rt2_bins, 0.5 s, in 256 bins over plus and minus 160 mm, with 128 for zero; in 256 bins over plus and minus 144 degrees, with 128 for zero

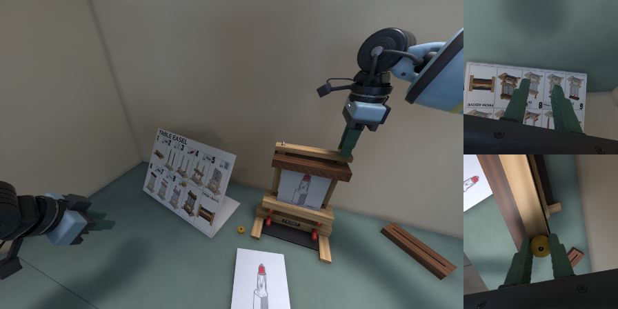R 582 -285 343, 1 1 -100, 92 -40 0, 23. L 492 326 185, 55 -16 -82, 51 84 18, 30. Base. Camera 220 0 546, 86 0 -52, 0 -100 0

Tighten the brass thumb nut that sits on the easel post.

0 128 128 128 128 128 76 255 128 128 128 128 128 128 186 128 128 128
